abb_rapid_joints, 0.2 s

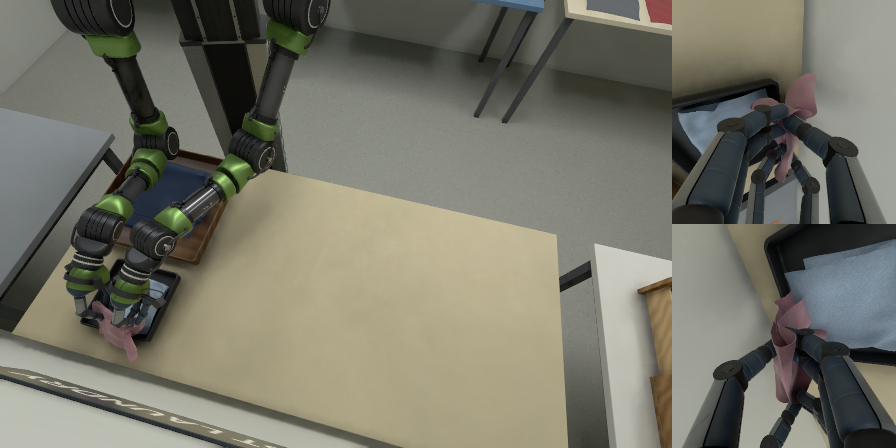R joints 8 5 107 -20 -46 -146, 641 -330 107, 50 -6 -86, -73 52 -45, 0, tips 0 -8 146, 12 5 147, -12 6 148. L joints -39 33 68 -8 -34 -166, 668 -245 124, 36 -31 -88, 77 -44 47, 0, tips 0 7 143, 12 -4 146, -12 -3 145. Torso joints 607. Base. Camera 911 208 1016, -46 8 -88, 10 99 3
T_ROB_R: MoveAbsJ [8.4,4.5,107.1,-20.4,-45.7,-146.2], vmax, fine, tool0;
T_ROB_R: g_MoveTo 0.0;
T_ROB_R: Set_thumb [0.0,-8.4,146.2];
T_ROB_R: Set_index [11.5,5.3,147.5];
T_ROB_R: Set_middle [-11.5,5.6,147.9];
T_ROB_L: MoveAbsJ [-39.0,33.2,68.5,-8.4,-33.9,-166.0], vmax, fine, tool0;
T_ROB_L: g_MoveTo 0.0;
T_ROB_L: Set_thumb [0.0,7.3,143.3];
T_ROB_L: Set_index [11.5,-3.9,145.7];
T_ROB_L: Set_middle [-11.5,-3.0,145.4];
Set_torso [607.4];
Set_base [0.0,0.0,0.0];

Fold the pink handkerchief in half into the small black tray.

T_ROB_R: MoveAbsJ [8.3,2.3,107.6,-21.1,-44.2,-145.2], vmax, fine, tool0;
T_ROB_R: Set_thumb [0.0,22.2,127.3];
T_ROB_R: Set_index [11.5,-19.0,134.4];
T_ROB_R: Set_middle [-11.5,-19.6,133.8];
T_ROB_L: MoveAbsJ [-39.6,30.8,70.4,-9.6,-33.5,-164.7], vmax, fine, tool0;
T_ROB_L: Set_thumb [0.0,-15.4,129.5];
T_ROB_L: Set_index [11.5,15.9,134.6];
T_ROB_L: Set_middle [-11.5,16.0,134.4];
Set_base [0.0,-0.1,0.0];
